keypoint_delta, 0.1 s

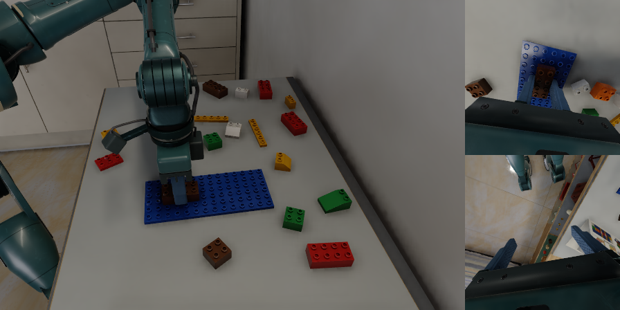R -390 178 102, 0 100 0, 73 0 68, 110. L -85 429 395, 1 100 0, -17 0 99, 30. Base. Camera 463, 1 66 75, 100 -2 0

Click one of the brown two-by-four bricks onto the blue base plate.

R500500500 L501498501499500490496500508 B500500500
